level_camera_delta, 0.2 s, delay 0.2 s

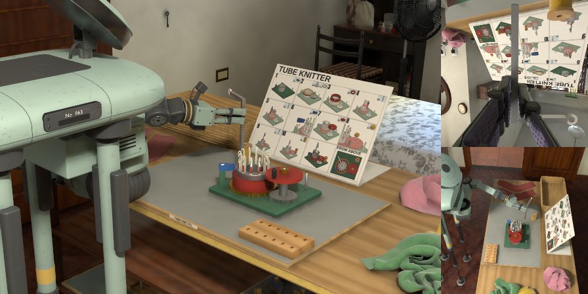R 56 567 1807, 90 18 40, -41 0 91, 9. Base. Camera 763, 0 34 94, 100 -1 0

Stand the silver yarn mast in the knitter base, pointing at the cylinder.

R518490479500527500491 B500500500
